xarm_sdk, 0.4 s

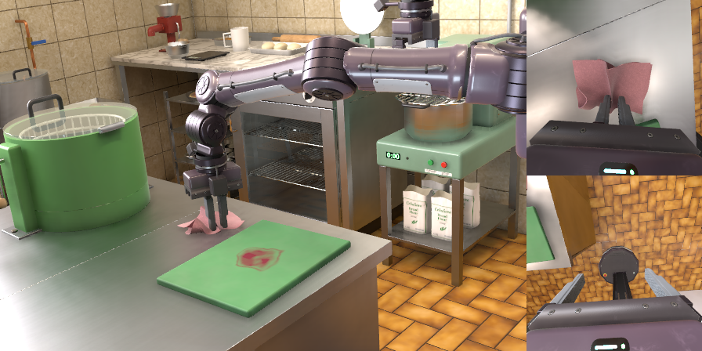R 373 30 1152, 0 0 -100, 0 -100 0, 110. L 633 393 894, 1 -1 -100, -41 -91 0, 14. Camera -352 1247 1443, 66 -67 -33, -73 -68 -9
right.set_servo_cartesian([372.7, 29.7, 1152.3, 179.9, 0.0, 0.0])
right.set_gripper_position(850)
left.set_servo_cartesian([633.3, 393.2, 894.4, 179.8, -0.4, -24.1])
left.set_gripper_position(105)

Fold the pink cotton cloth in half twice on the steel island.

right.set_servo_cartesian([374.5, 30.5, 1151.6, 179.9, 0.1, 0.0])
left.set_servo_cartesian([633.6, 393.1, 888.0, 179.8, -0.3, -24.2])
left.set_gripper_position(172)
